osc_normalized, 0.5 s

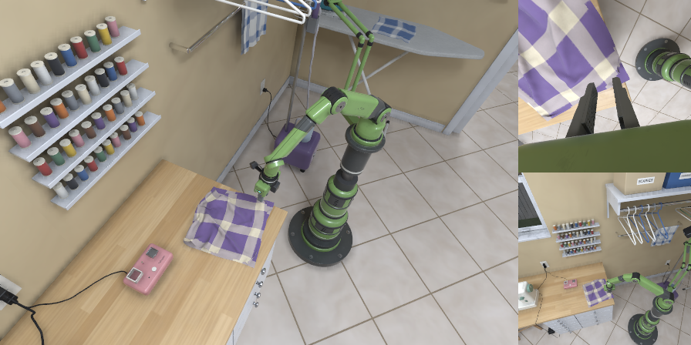R 504 97 838, 7 -7 -99, -80 -60 -2, 26. Camera 816 718 1866, -26 -56 -78, -94 35 6

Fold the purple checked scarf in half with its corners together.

[-0.017, -0.007, -0.160, 0.050, 0.031, -0.883, 0.49]
